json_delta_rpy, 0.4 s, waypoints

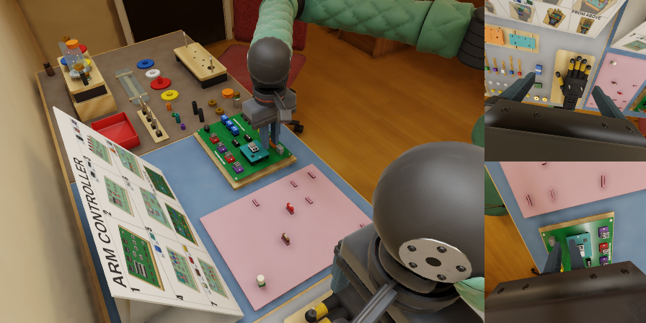R 663 -319 74, 0 0 -100, 100 5 0, 16. L 806 148 232, 0 0 -100, 0 -100 0, 110. Camera 975 214 628, -29 -65 -71, -89 46 -6

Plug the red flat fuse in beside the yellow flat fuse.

{"right": {"position": {"x": 32.8, "y": 131.1, "z": -21.0}, "rotation": {"roll": 0.1, "pitch": 0.0, "yaw": 0.5}}, "left": {"position": {"x": -0.4, "y": 0.0, "z": 0.2}}}
